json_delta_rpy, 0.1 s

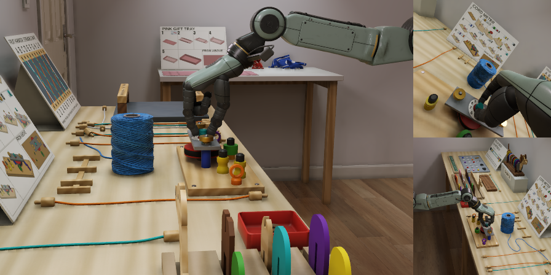R 610 65 85, 6 0 -100, 99 12 6, 4, tips 20 40 148, 21 72 150, 8 53 83, -13 50 73. Camera 514 1228 318, 7 -97 -21, -100 -8 1

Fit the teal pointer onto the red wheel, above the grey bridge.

{"arm": {"grip": 0.00}}
